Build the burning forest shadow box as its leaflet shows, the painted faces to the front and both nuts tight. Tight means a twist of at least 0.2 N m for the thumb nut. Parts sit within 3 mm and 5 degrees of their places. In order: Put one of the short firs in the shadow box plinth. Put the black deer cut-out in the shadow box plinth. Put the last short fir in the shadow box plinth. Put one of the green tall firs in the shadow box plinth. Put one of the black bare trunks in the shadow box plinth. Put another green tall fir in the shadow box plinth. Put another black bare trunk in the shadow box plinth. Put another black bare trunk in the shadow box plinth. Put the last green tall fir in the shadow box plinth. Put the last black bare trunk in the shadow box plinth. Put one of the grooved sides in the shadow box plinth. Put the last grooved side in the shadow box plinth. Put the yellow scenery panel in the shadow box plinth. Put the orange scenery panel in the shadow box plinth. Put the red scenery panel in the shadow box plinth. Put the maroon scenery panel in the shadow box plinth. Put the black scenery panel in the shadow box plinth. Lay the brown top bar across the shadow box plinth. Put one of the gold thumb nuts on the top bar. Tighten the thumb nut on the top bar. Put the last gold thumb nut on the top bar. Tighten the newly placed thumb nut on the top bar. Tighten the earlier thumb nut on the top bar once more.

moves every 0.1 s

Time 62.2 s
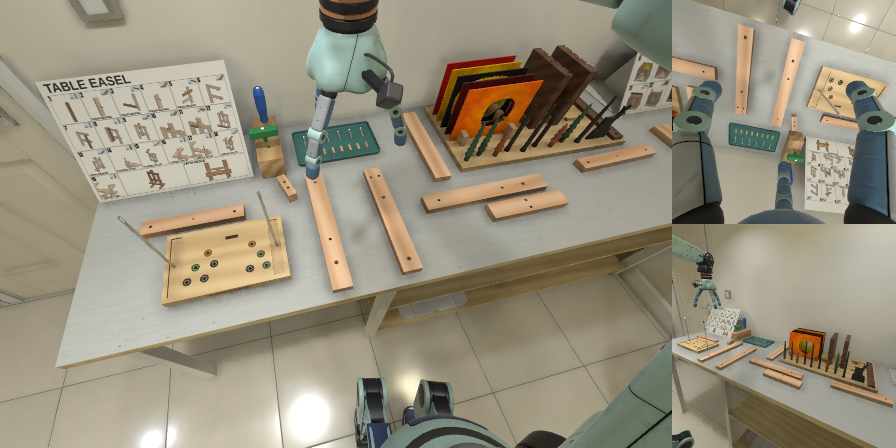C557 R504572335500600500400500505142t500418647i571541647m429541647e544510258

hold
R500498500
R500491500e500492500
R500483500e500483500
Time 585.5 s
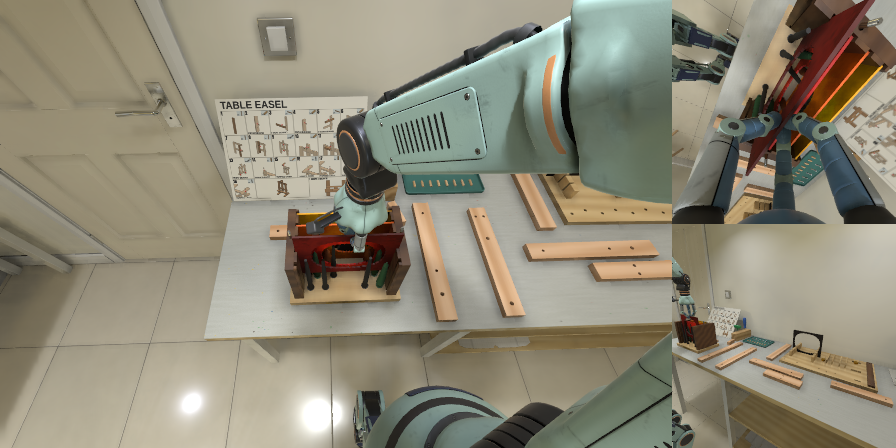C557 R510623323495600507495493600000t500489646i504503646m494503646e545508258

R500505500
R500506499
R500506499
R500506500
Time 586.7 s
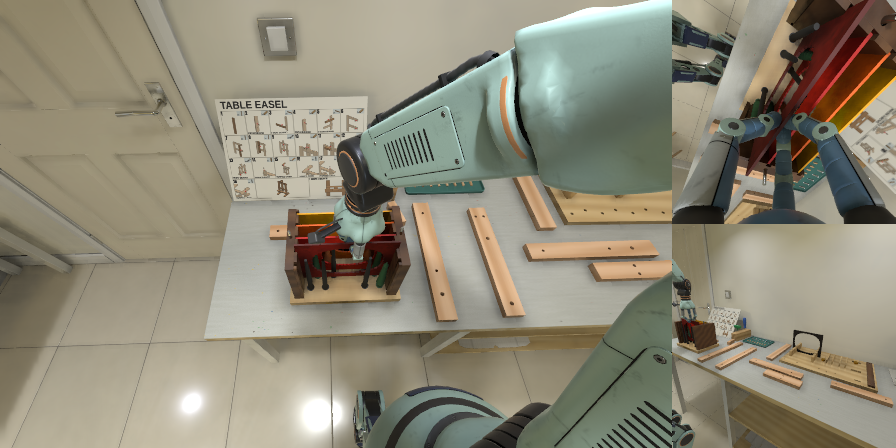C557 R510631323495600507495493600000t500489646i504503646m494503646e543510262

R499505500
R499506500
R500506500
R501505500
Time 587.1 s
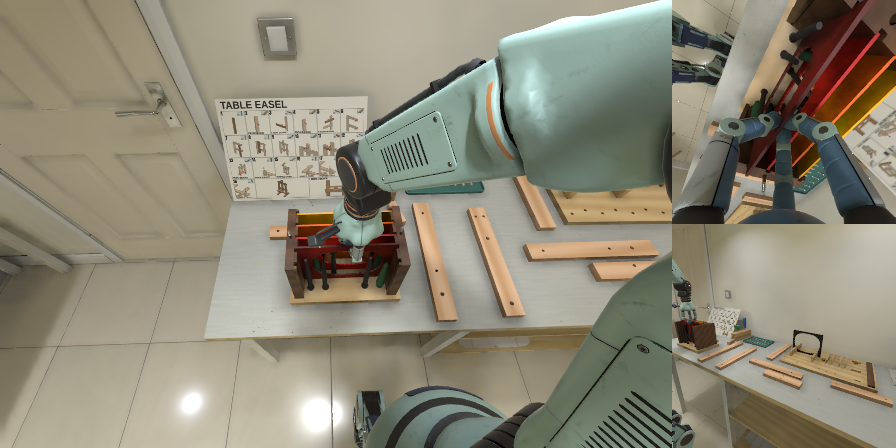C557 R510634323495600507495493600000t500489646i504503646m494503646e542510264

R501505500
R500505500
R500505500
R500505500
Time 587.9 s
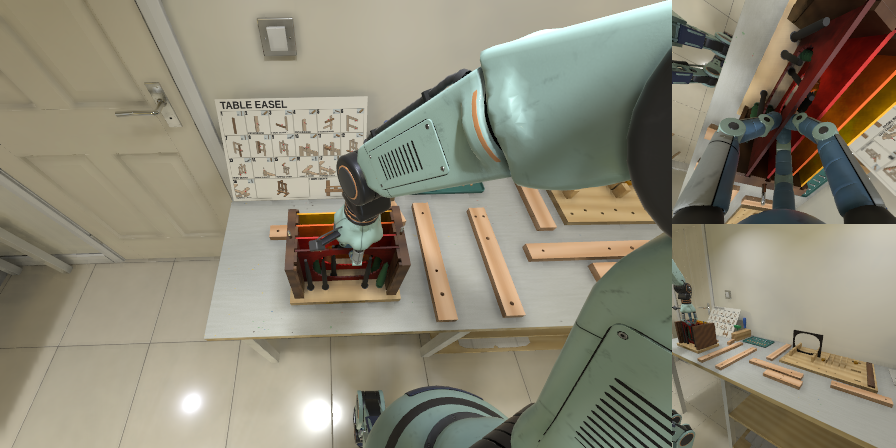C557 R510637323495600507495493600000t500489646i504503646m494503646e541511266

R500502500
R499502500
hold
hold
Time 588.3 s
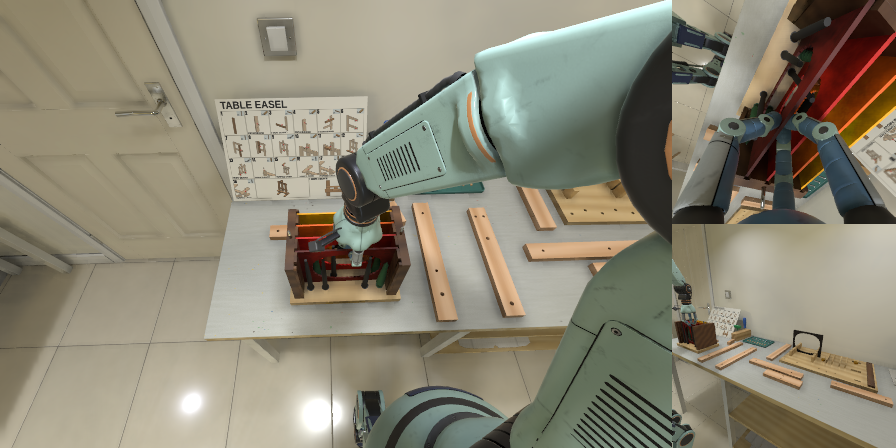C557 R509638323495600507495493600000t500489646i504503646m494503646e541511267

hold
hold
hold
hold
hold
hold
hold
R500501500
hold
R500501500
R500502500
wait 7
R500501499t500512494i484490488m515491489
R500499499t500504498i494496497m506497497
R501495499t500499500i501500500m499500500
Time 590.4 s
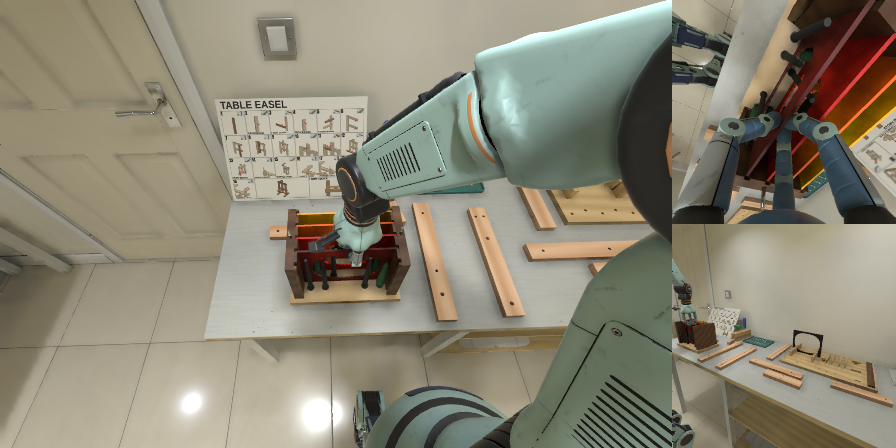C557 R510638323495600507495493600001t500488646i505504647m493504646e541511267

R501490500t500497500i503501500m498501500
R500481500t500495499i504502499m496502499
R500474501t500499500i505502499m498501499
R504468502t500493501i510505500m492505500
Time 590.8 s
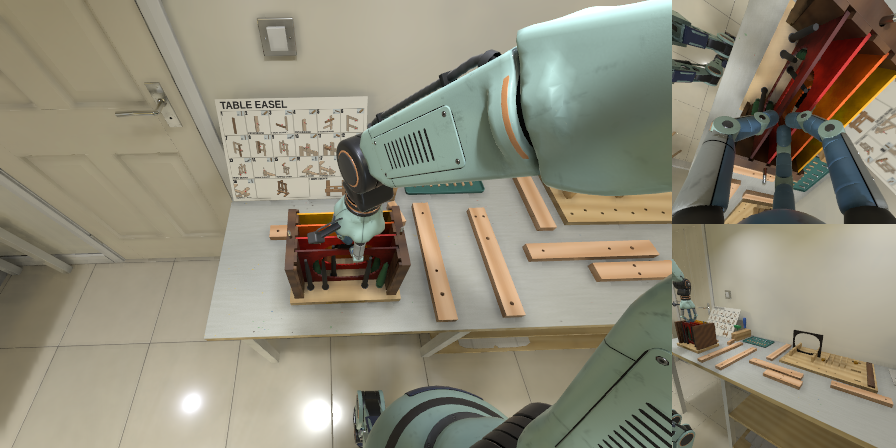C557 R510629323495600507495493600009t500484646i509506646m490506646e543509262

R508463506t500495501m492505501
R513465511t500496501i507504501
R518469515t500499500i504502500
R525478518500501499500
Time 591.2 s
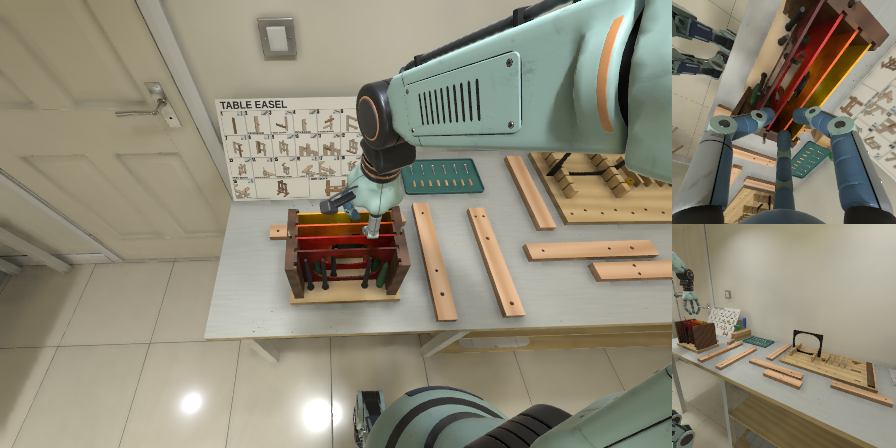C557 R516614328495600507495493600024t500480647i517510647m483510647e548507255

R531487519
R535493521
R535496522501501498500
R538498522
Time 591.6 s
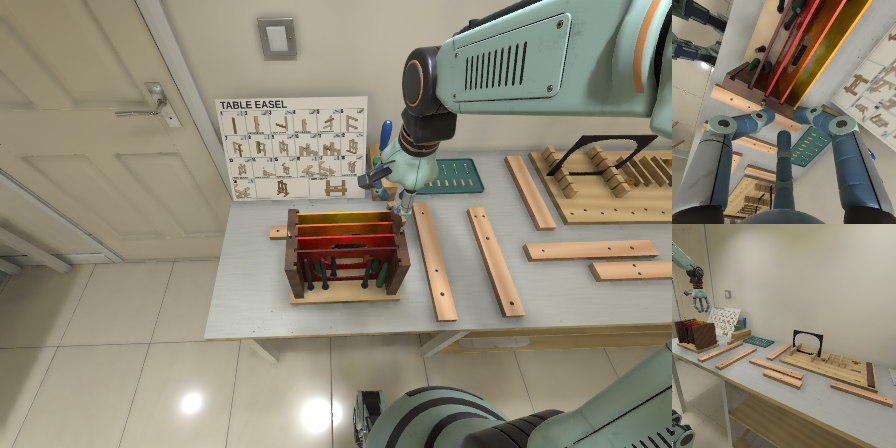C557 R532611337496600507496492600025t500480646i518511646m482510647e550507257

R538498522
R539496523501501498500
R538495523
R538495522501501498500
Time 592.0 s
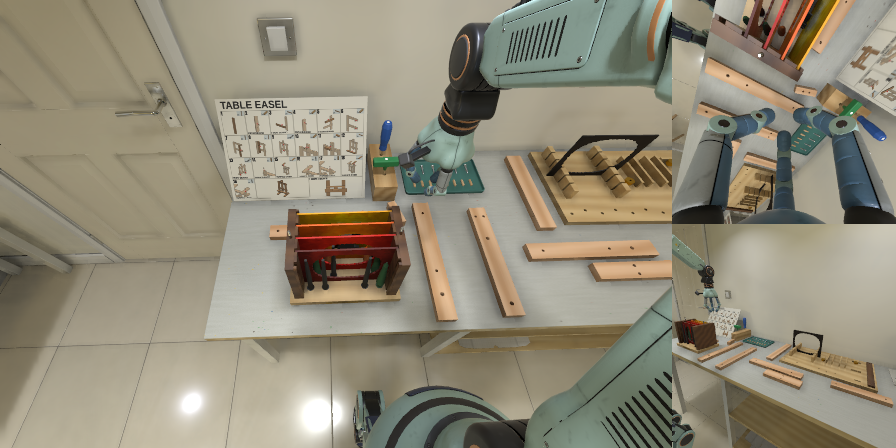C557 R549610347498600508497492600025t500480646i518511646m482510647e552509263

R537496521
R532496517
R525496514500501499500
R518497510
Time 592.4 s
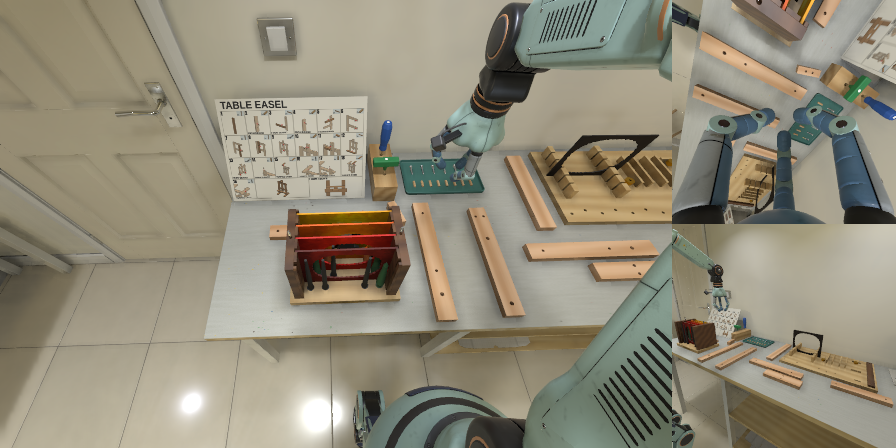C557 R562608354499600508498492600025t500480646i518511646m482510647e555511268

R512499507
R506500504501500499500
hold
hold
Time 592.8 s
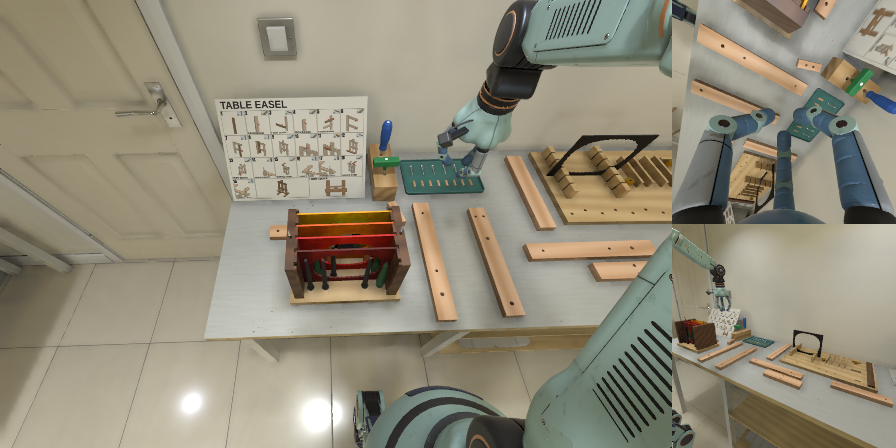C557 R564608355500600509498491600025t500480646i518511646m482510647e556512270

hold
B500499500
B500497500
B501494500
B501491500
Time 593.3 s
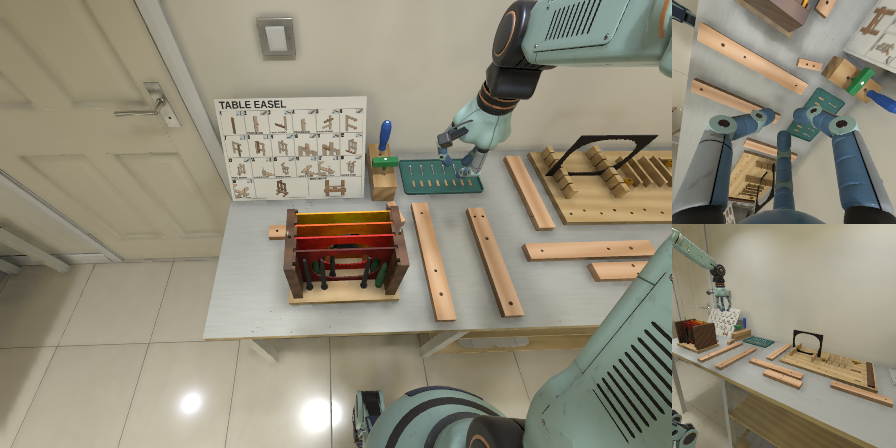C557 R564608355500600509498491600025t500480646i518511646m482510647e556512270

B501489500
B501487500
B501484500
B501482500
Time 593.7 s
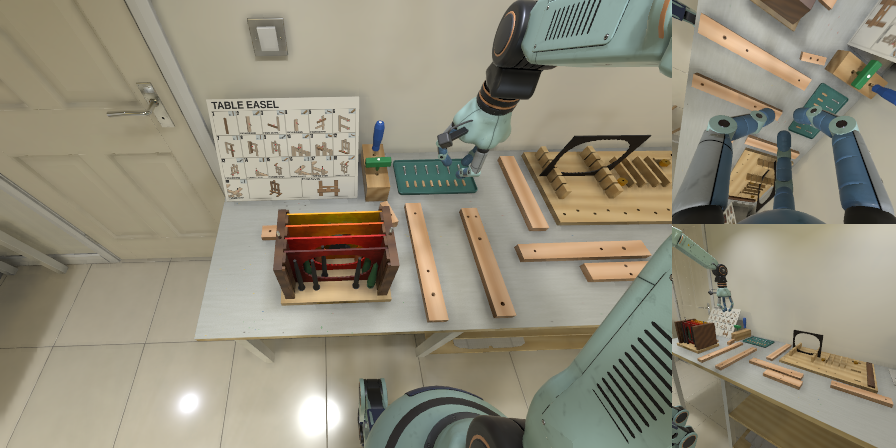C557 R564608355500600509498491600025t500480646i518511646m482510647e556512270

B502480500
B502478500
B502476500
B502474500
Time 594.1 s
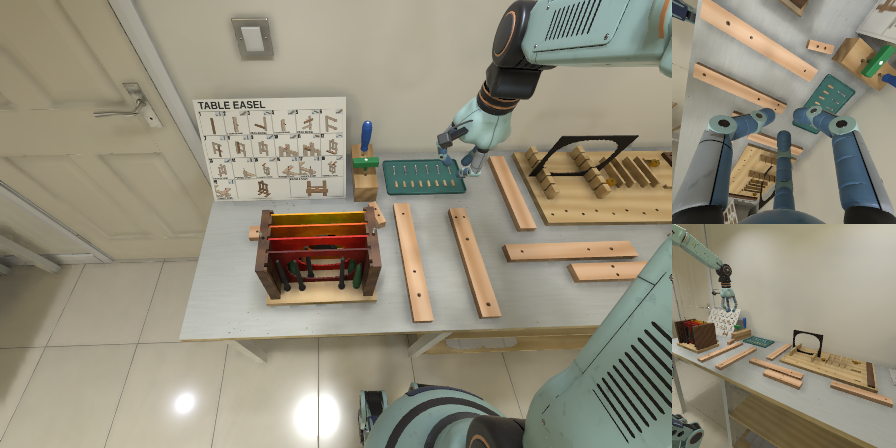C557 R564608355500600509498491600025t500480646i518511646m482510647e557512270

B502472501
B502470501
B502468500
B503467500
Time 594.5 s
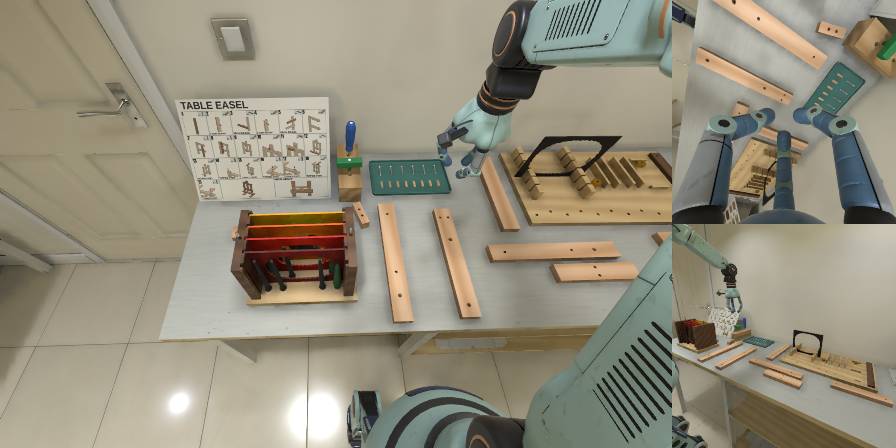C557 R564608355500600509498491600025t500480646i518511646m482510647e556512270

B503466500
B503465500
B503463500
B503462500
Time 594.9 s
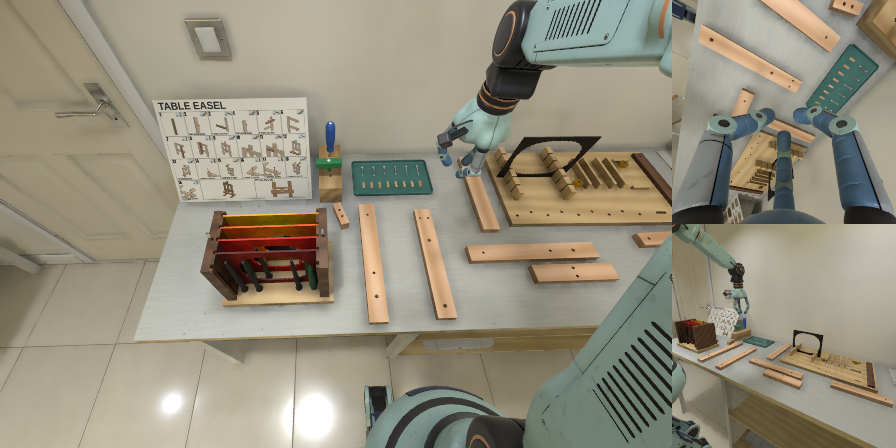C557 R564608355500600509498491600025t500480646i518511646m482510647e556512270

B503461500
B503461500
B503460501
B503460501
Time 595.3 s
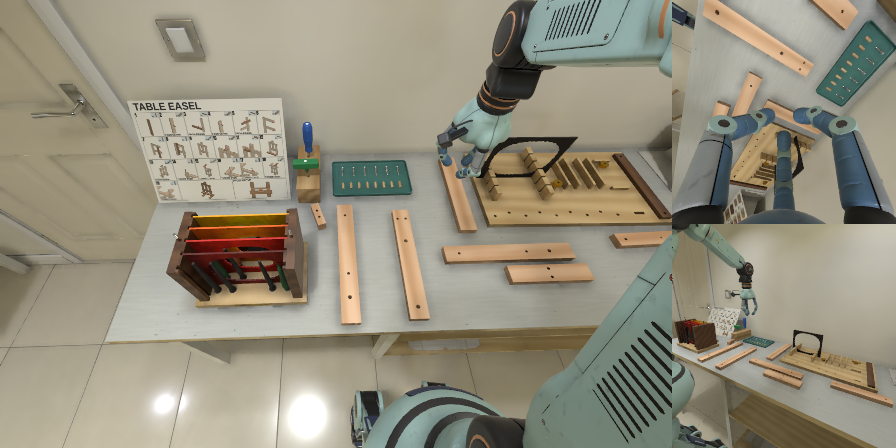C557 R564608355500600509498491600025t500480646i518511646m482510647e556512270

B503460500
B503460500
B504460500
B504460500
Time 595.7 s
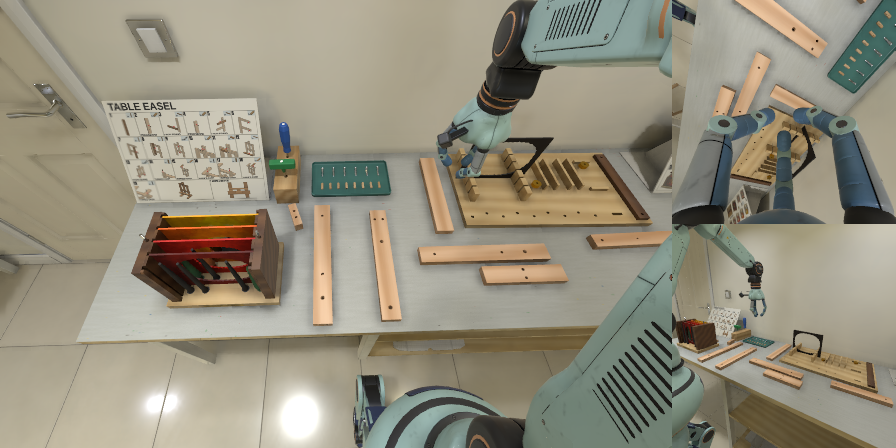C557 R564608355500600509498491600025t500480646i518511646m482510647e556512270

B503460500
B503460500
B503462500
B503463500
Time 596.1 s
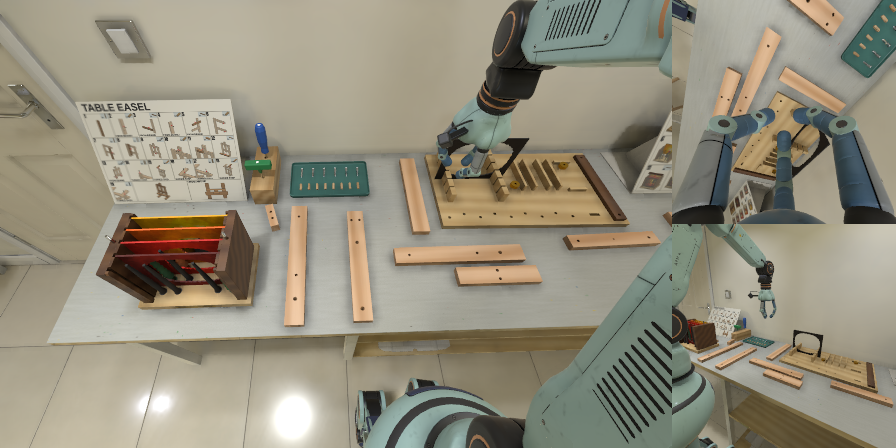C557 R564608355500600509498491600025t500480646i518511646m482510647e556512270

B503464501
B503465501
B502466500
B502467500
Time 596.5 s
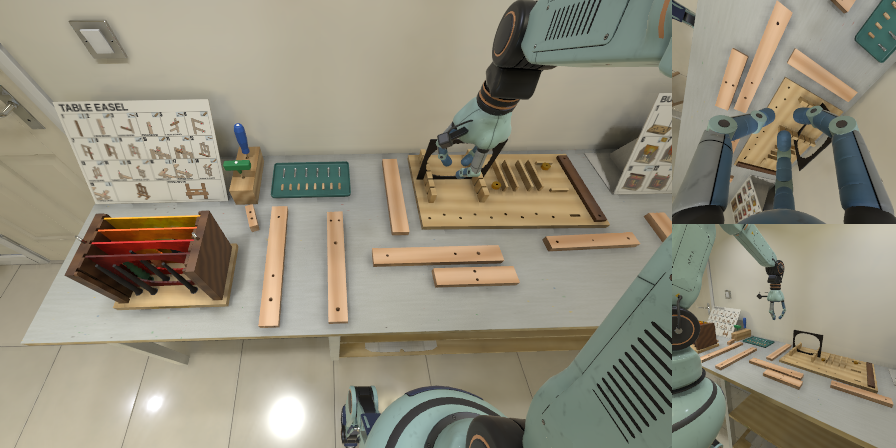C557 R564608355500600509498491600025t500480646i518511646m482510647e556512270

B503469500
B503471500
R499500501 B502472500
B502474500
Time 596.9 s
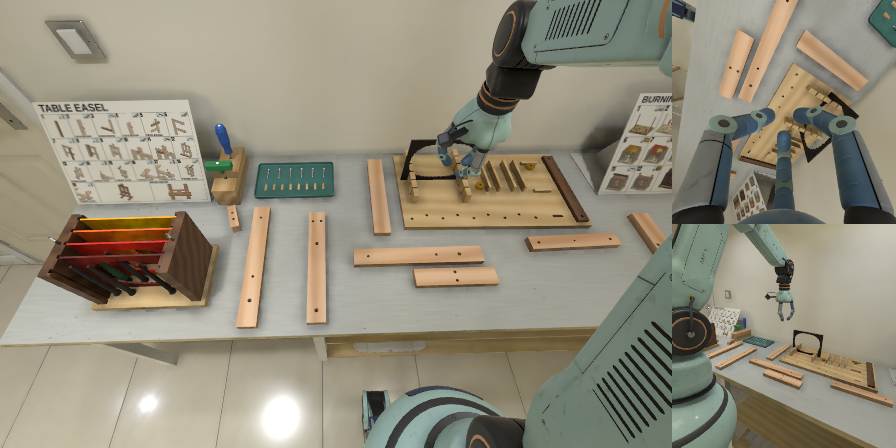C557 R564608355500600509498491600025t500480646i518511646m482510647e556512269

B502476500
B502478500
B501481500
B501483500
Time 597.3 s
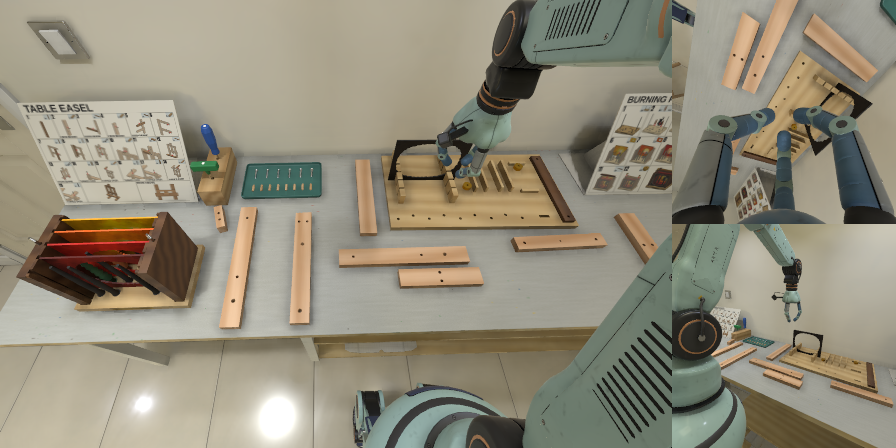C557 R564608355500600509498491600025t500480646i518511646m482510647e555512269

B501485500
B501487500
B501489500
B501492501
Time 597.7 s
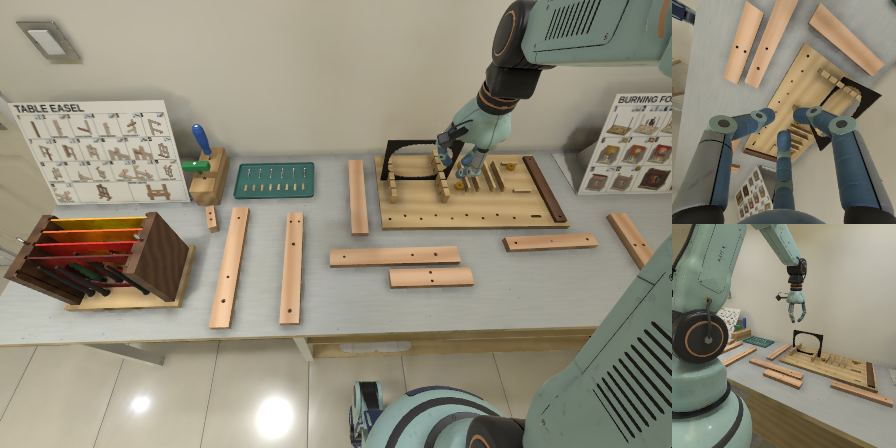C557 R564608355500600509498491600025t500480646i518511646m482510647e556512270

B501495501
B500497500
hold
hold
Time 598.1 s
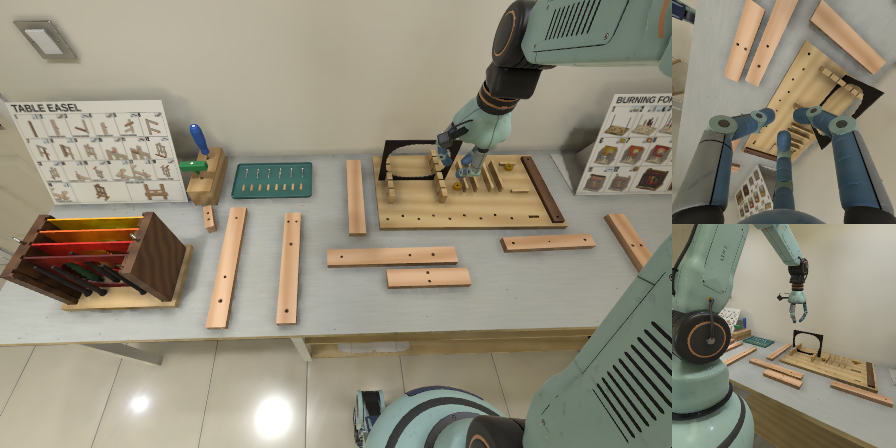C557 R564608355500600509498491600025t500480646i518511646m482510647e556512270

hold
hold
hold
hold
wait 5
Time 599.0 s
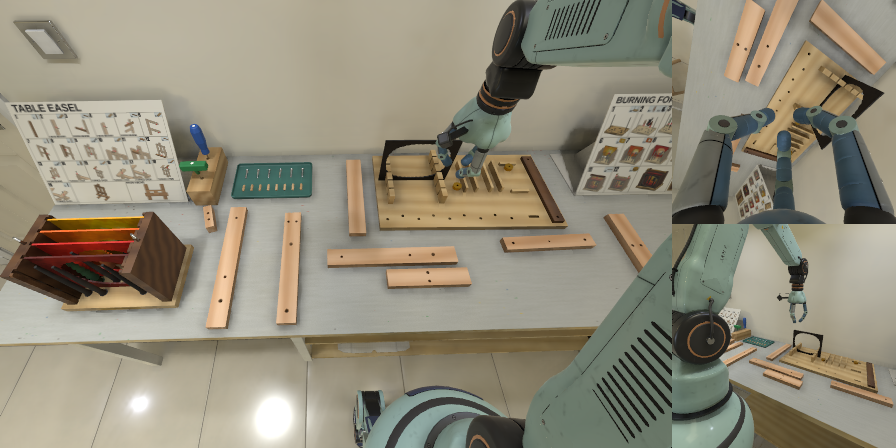C557 R564608355500600509498491600025t500480646i518511646m482510647e556512270

R501502505
R501504512
R500507521
R499510529
